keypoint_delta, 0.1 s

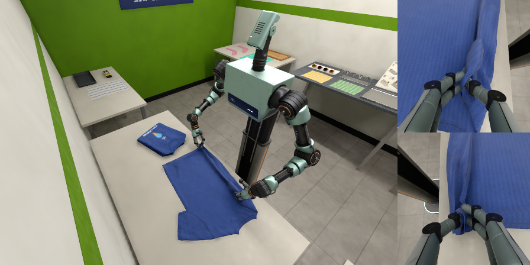R 14 1040 1010, 29 86 -41, -82 0 -58, 0, tips 0 -4 145, 12 5 148, -12 4 146. L 239 1009 570, -29 88 37, 79 0 61, 0, tips 0 7 146, 12 -6 148, -12 -6 147. Base. Camera 1895, 0 67 75, 100 0 0

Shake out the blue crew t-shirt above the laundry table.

R494505495506501508500501501t500530480i500474484m500475487 L485516489504499502503499504t500467479i500525485m500525486 B500500500
